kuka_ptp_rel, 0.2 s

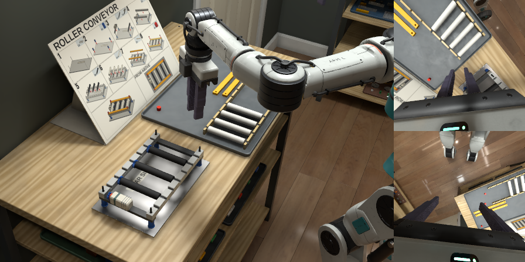R joints 116 4 -91 74 115 -98 72, 439 33 1103, 0 0 -100, 0 100 0, 128. L joints 91 90 -93 94 89 -89 89, 369 556 913, 0 1 -100, -100 8 0, 30. Torso joints 354. Base. Camera -530 1118 1732, 65 -41 -64, -51 -86 4

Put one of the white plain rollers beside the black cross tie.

L: PTP_REL {A1 -1.42, A2 -0.66, A3 0.75, A4 7.27, A5 -0.17, A6 0.79, A7 -11.10}
